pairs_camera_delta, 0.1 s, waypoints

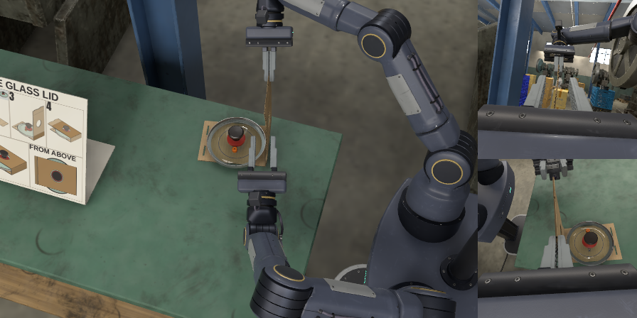R 76 -204 1498, 1 97 22, -99 -3 16, 2. L 58 -41 1427, 3 -99 15, 99 1 -12, 36. Camera 1394, -1 -53 -85

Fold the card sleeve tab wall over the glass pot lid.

R: position x=+0 y=+0 z=+0 rotation rx=-0.1 ry=-0.7 rz=+0.1 grip=-2 | L: position x=+0 y=-4 z=+0 rotation rx=+0.0 ry=+0.2 rz=+0.5 grip=+3
